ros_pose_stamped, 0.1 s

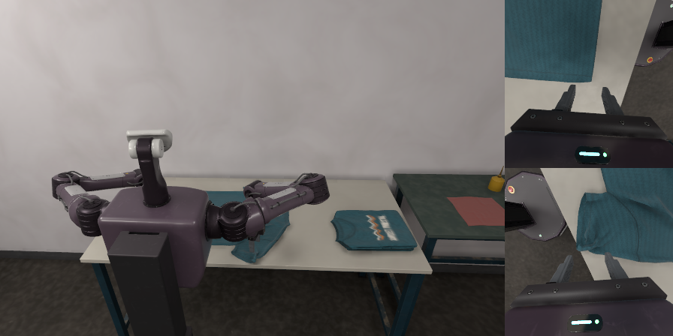R 372 -261 94, 0 0 -100, 96 -28 0, 60. L 453 233 93, 1 -1 -100, -100 -4 -1, 50. Base. Camera -724 -360 1123, 86 8 -50, 8 -100 -3
right_pose: {position: {x: 0.3720, y: -0.2610, z: 0.0940}, orientation: {x: -0.801, y: -0.599, z: -0.002, w: 0.002}}
right_gripper: {position: 0.0604}
left_pose: {position: {x: 0.4529, y: 0.2333, z: 0.0930}, orientation: {x: 0.722, y: -0.692, z: 0.005, w: 0.000}}
left_gripper: {position: 0.0497}
base: {forward: 0.0000, left: 0.0000, turn_left: 0.000}

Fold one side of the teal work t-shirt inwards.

right_pose: {position: {x: 0.3676, y: -0.2607, z: 0.0914}, orientation: {x: -0.793, y: -0.610, z: 0.002, w: 0.000}}
left_pose: {position: {x: 0.4491, y: 0.2320, z: 0.0914}, orientation: {x: 0.709, y: -0.705, z: 0.001, w: 0.002}}
base: {forward: 0.0001, left: 0.0000, turn_left: 0.000}
